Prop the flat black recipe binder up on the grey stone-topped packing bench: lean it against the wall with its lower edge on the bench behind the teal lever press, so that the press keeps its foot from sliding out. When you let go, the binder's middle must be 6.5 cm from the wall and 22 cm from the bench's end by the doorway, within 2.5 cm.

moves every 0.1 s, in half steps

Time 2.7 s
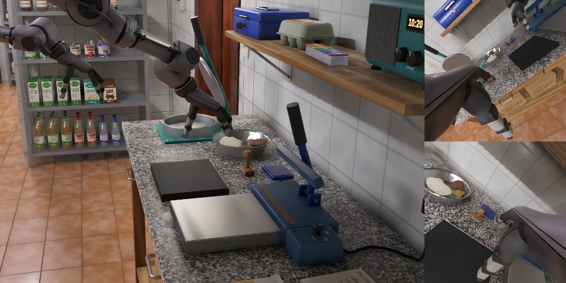C519 R496613596500600500597500523096t515488623i526605624m505606625r484606622l460602603e430520535 L397597643500600500403500477096t515512623i526395624m505394625r484394622l460398603e294534628

hold
hold
R502500496500502500500
R506502488500504500500
R513504481497508500500e491520492
R516504471497510500500e482534486
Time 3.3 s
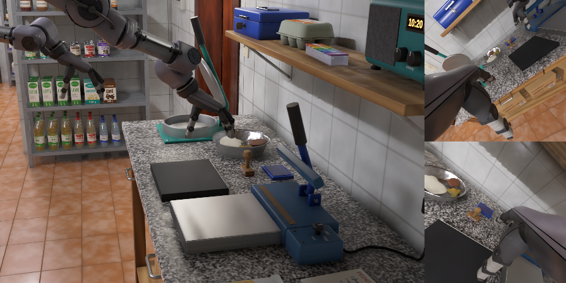C519 R498614593500600499598500519096t515488623i526605624m505606625r484606622l460602603e430520534 L397597643500600500403500477096t515512623i526395624m505394625r484394622l460398603e294534628

R516506461498514501500e483536483
R523504451496516501500e486532481
R522508442496518501500e483536477
R520506433496522501500e478540474
R518506423493524500500e474544472
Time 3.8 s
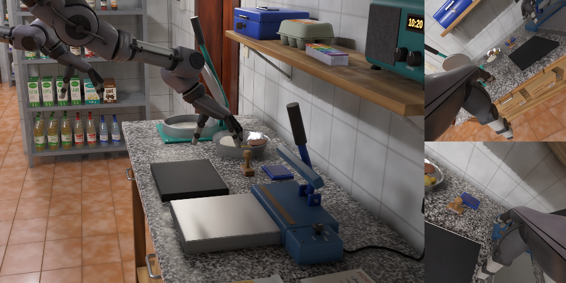C519 R503615578499600496600501502096t515488623i526605624m505606625r484606622l460602603e425530529 L397597643500600500403500477096t515512623i526395624m505394625r484394622l460398603e294534628

R513504413493526500500e469548468
R507500408494526502500
R502496397494528502500
R494494393493528500500
R484490390491528502500
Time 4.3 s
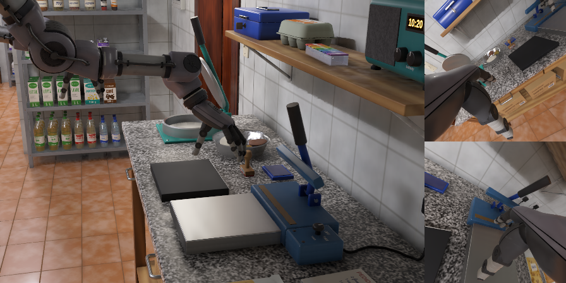C519 R504614552496600491598502478096t515488623i526605624m505606625r484606622l460602603e415543519 L397597643500600500403500477096t515512623i526395624m505394625r484394622l460398603e294534628

R474484387491528502500
R466476386491528502500
R456472389494528502500
R446466393494528502500
R438460399494526502500
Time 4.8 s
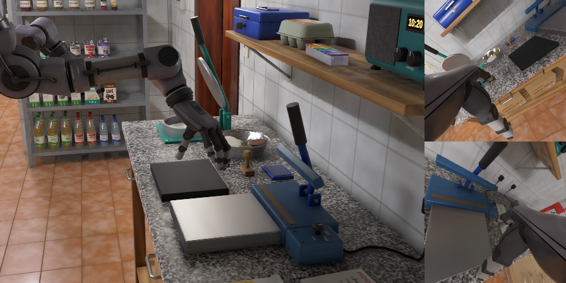C519 R492607523492599487589501454096t515488623i526605624m505606625r484606622l460602603e400553506 L397597643500600500403500477096t515512623i526395624m505394625r484394622l460398603e294534628

R433456408494522502500
R429452416494520502500
R426452426496518501500
R423450435496518501500
R423450442497516502500
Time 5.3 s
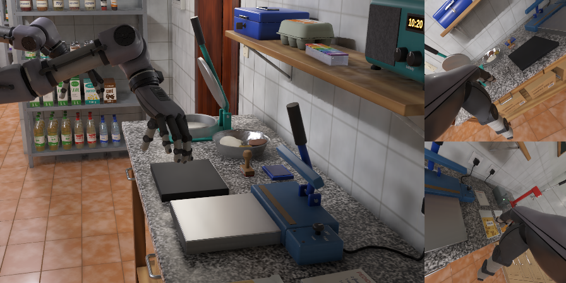C519 R475595504491598486580499440096t515488623i526605624m505606625r484606622l460602603e383559494 L397597643500600500403500477096t515512623i526395624m505394625r484394622l460398603e294534628

R425450451498512501500
R428452459498510501500
R432456468498508501500
R438460473500508503500
R443464477500506503500
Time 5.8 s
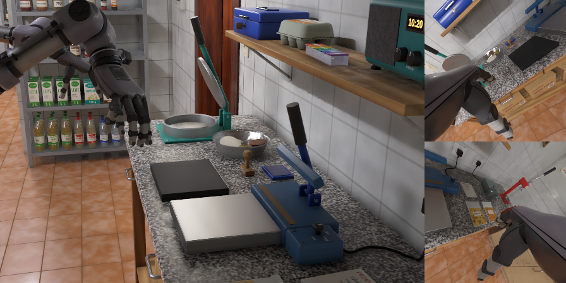C519 R455582494489598486574499433096t515488623i526605624m505606625r484606622l460602603e370559484 L397597643500600500403500477096t515512623i526395624m505394625r484394622l460398603e294534628

R454470482501504502500
R461474487500504500500
R470480490
R481488494
R490494497
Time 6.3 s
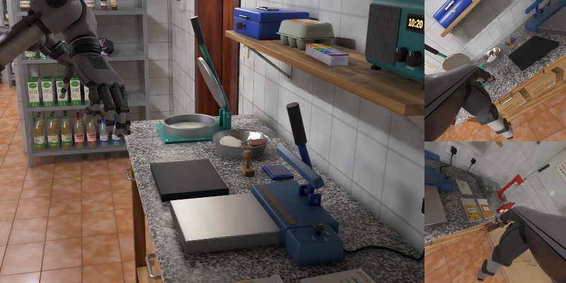C519 R446576491489598486573499431096t515488623i526605624m505606625r484606622l460602603e364558480 L397597643500600500403500477096t515512623i526395624m505394625r484394622l460398603e294534628

hold
R500500500501502502500
hold
hold
L544500495500500503500
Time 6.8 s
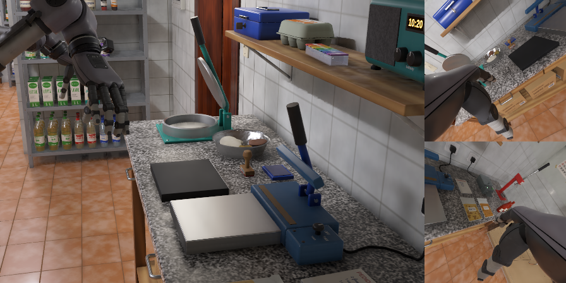C519 R445576491488598487572500431096t515488623i526605624m505606625r484606622l460602603e364558479 L397597643499600500403500477096t515512623i526395624m505394625r484394622l460398603e294534628

L589498489498500507500
R504498499 L617496481497500510500
L611494483500500510500
L610494484499500508500
L610496484499500508500
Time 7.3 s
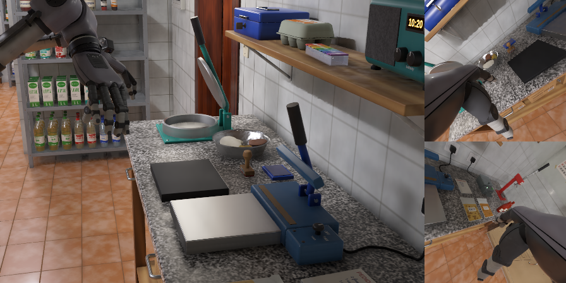C519 R446576491488598487572499431096t515488623i526605624m505606625r484606622l460602603e364559480 L426596639492600498403492477096t515512623i526395624m505394625r484394622l460398603e326556611

L610496484499500508500
L611496483499500508500
L608496485499500508500
L611496486499500508500
L611494486499500508500
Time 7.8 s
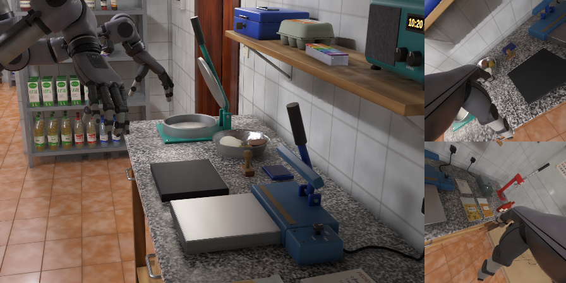C519 R446576491488598487572499431096t515488623i526605624m505606625r484606622l460602603e364559480 L455596635484599496404483477096t515512623i526395624m505394625r484394622l460398603e363558602

L607496486499500508500
L608496485499500508500
L611496483498500507500
L608496485499500506500
L599496487499500506500
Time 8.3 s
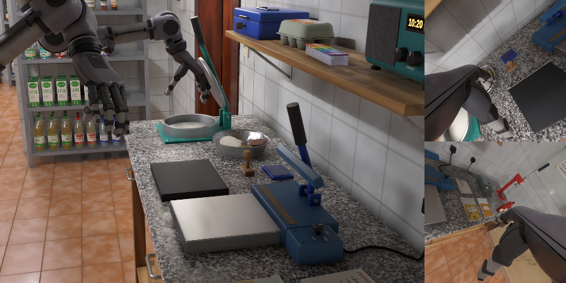C519 R446576491488598487572499431096t515488623i526605624m505606625r484606622l460602603e364559480 L483595631476597494406475478096t515512623i526395624m505394625r484394622l460398603e394546601

L563496491
hold
hold
L498502501
hold
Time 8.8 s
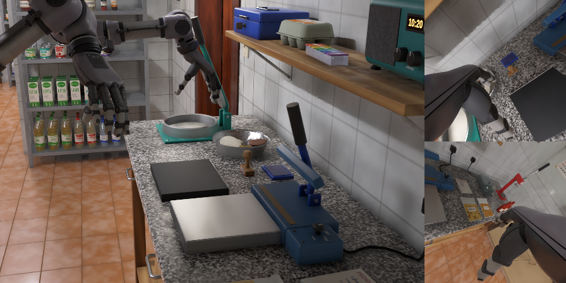C519 R446576491488598487572499431096t515488623i526605624m505606625r484606622l460602603e364559479 L488594630475597494406474478096t515512623i526395624m505394625r484394622l460398603e401540601

B500499500
B501491500
B502477500
B503461500
R501498494 B503449500
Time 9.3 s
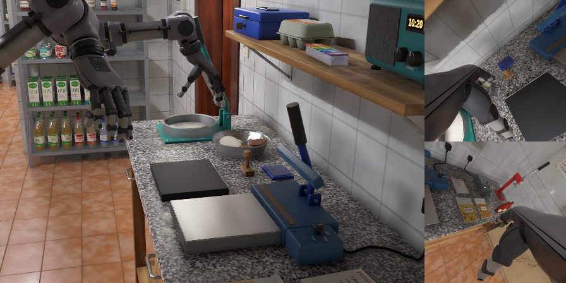C519 R449576480488598487572499431096t515488623i526605624m505606625r484606622l460602603e367559471 L492594619475597494406475478096t515512623i526395624m505394625r484394622l460398603e404540593

B503446500
B504449500
B503459500
B502474500
hold
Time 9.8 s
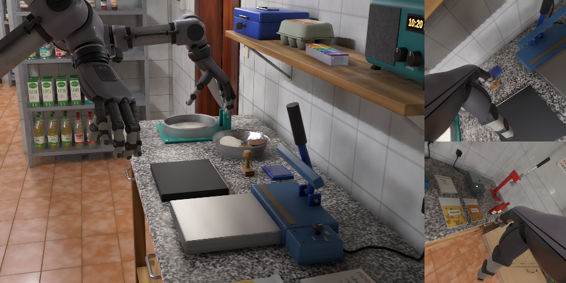C519 R455576460488598487572499431096t515488623i526605624m505606625r484606622l460602603e374558449 L498594599475597494406475478096t515512623i526395624m505394625r484394622l460398603e411540571

hold
hold
hold
hold
hold
hold
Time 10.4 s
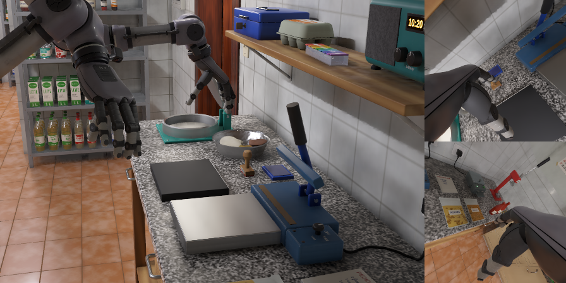C519 R455576460488598487572500431096t515488623i526605624m505606625r484606622l460602603e374558449 L498594599475597494406475478096t515512623i526395624m505394625r484394622l460398603e411540571

R500504500 L500504500
R500514500e500514500 L500514500e500514500
R500528500e502530499 L500528500e500530500
R500540500e500542500 L500542500e500542500
R500550500e497542500 L500550500e500544500
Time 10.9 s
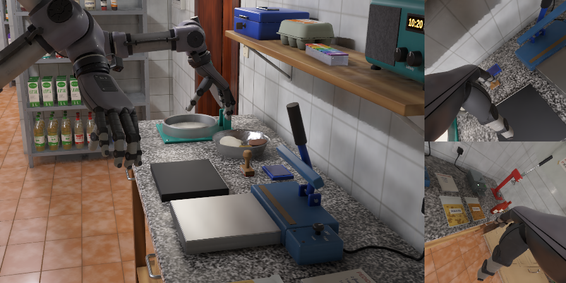C519 R455580460488598487572500431096t515488623i526605624m505606625r484606622l460602603e374564449 L498599599475597494406475478096t515512623i526395624m505394625r484394622l460398603e411546571

R500554500e494542499 L500552500e500542500
R500548500e497542500 L500548500e500542500
R500542500e500542500 L500542500e500542500
R500540500e500542500 L500540500e500542500
R500540500e500540500 L500542500e500542500
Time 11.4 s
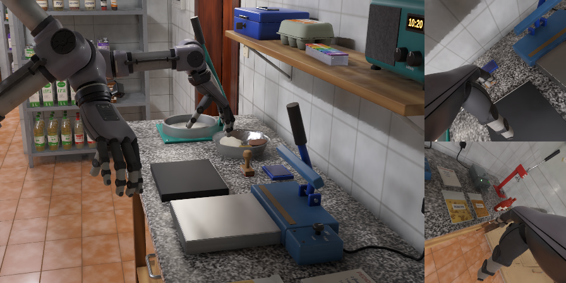C519 R455593460488598487572500431096t515488623i526605624m505606625r484606622l460602603e373575449 L498611599475597494406475478096t515512623i526395624m505394625r484394622l460398603e411557571

R500542500e500542500 L500544500e500542500
R500542500e500542500 L500540500e500542500
R500540500e502542499 L500538500e500542500
R500540500e502542499 L500540500e500542500
R500540500e500542500 L500542500e500542500
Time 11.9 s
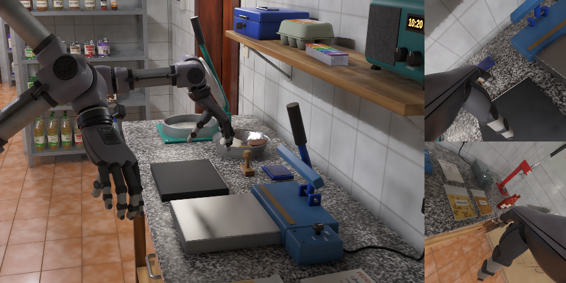C519 R455605460488598487572500431096t515488623i526605624m505606625r484606622l460602603e373586449 L498623599475597494406475478096t515512623i526395624m505394625r484394622l460398603e411568571

R500542500e500542500 L500542500e500542500
R500536500e503542500 L500536500e500542500
R500526500e507542500 L500526500e500540500
R500514500e506526501 L500514500e500526500
hold
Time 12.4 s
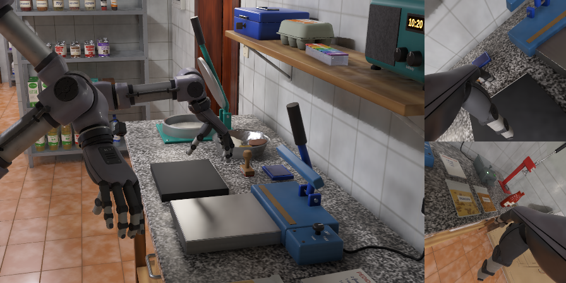C519 R455613460488598487572500431096t515488623i526605624m505606625r484606622l460602603e374596449 L498631599475597494406475478096t515512623i526395624m505394625r484394622l460398603e411578571

hold
hold
hold
L499530498
L499558498500502500500
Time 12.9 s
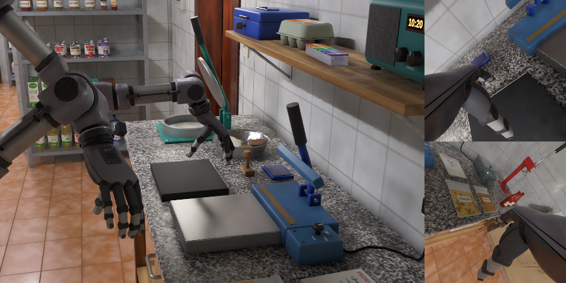C519 R455613460488598487572499431096t515488623i526605624m505606625r484606622l460602603e374596449 L498635599475597494406474478096t515512623i526395624m505394625r484394622l460398603e411577571

L498570497
L495562496501502502500
L474538495500504500500
L450516492500506500500
L434506491502506499500
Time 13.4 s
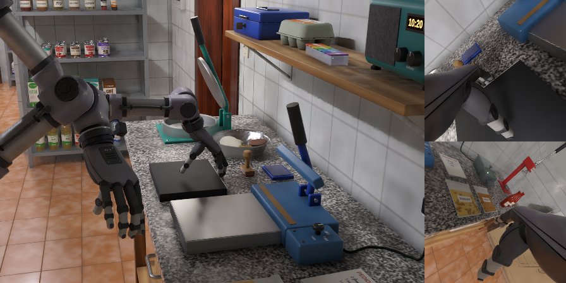C519 R455613460488598487572500431096t515488623i526605624m505606625r484606622l460602603e374596449 L491645598475597495405474481096t515512623i526392624m505393625r484394622l460398603e407581570

L431504491500506500500
L430504489498508501500i500503501
L430502492500508503500
L431502491500506503500i500504501m500502500
L431502491500506503500i500504501
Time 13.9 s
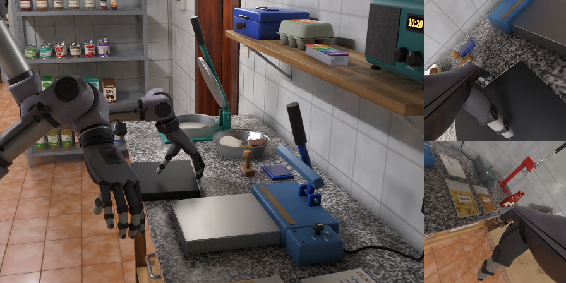C519 R455613460488598487572500431096t515488623i526605624m505606625r484606622l460602603e374596449 L474646595475597497404475487096t515512623i526393624m505393625r484393622l460398603e390590566

L434502491498508501500
L440502492498506501500i500503502
L459502495501504502500i500504502m500502501
Li500504501
hold
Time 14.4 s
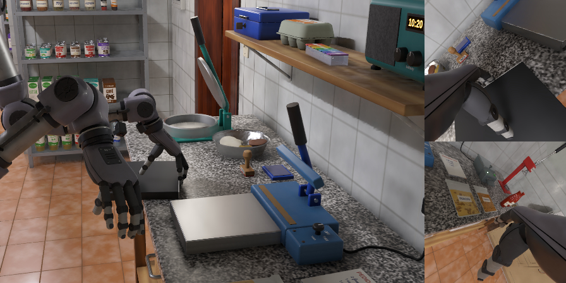C519 R455613460488598487572500431096t515488623i526605624m505606625r484606622l460602603e374596449 L464646594475597498404475491096t515512623i526396625m505394625r484393622l460398603e379594564

L498500501498500501500
L498500501m500499500
Li500501501
Li500501500
L500494500498498501500
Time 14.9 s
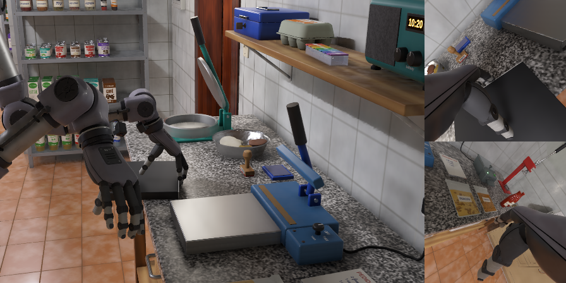C519 R455613460488598487572499431096t515488623i526605624m505606625r484606622l460602603e374596449 L464646594474597497404474491096t515512623i526396625m505394626r484393622l460398603e379594564

L499464506490486500500i500502500
L495436511480472500500i500501500r500502500l500501501
L486432518473464500500t500499500i500497499m500501499
L474448519468462501500i500496499m500502500
L461466521467460502500t500497501i500497499m500501500r500501500
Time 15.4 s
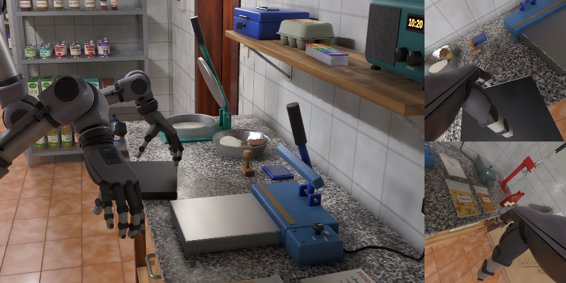C519 R455613460488598487572500431096t515488623i526605624m505606625r484606622l460602603e374596449 L461633596478594474408471473096t515511623i525400626m505395625r484395622l461399604e376594572

L455476523466458500500i500498499m500503500r500502500l500501501
L450480527466454500500
L450484527466456500500t500497501i500501500m500501500l500499500
L452484523466456500500i500501500m500501500r500502500l500501501
L451484521466456500500i500502500m500502500l500502501
